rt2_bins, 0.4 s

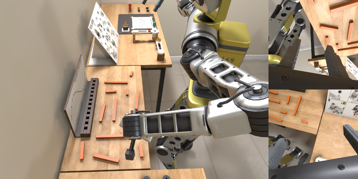R 335 -279 377, 41 41 -82, 71 -70 1, 110. L 197 376 175, 5 -57 -82, 97 -18 18, 47. Base. Camera 101 781 769, 21 -69 -69, -96 -29 0

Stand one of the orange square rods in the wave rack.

0 128 128 128 128 128 128 0 123 135 94 108 144 177 175 128 128 128
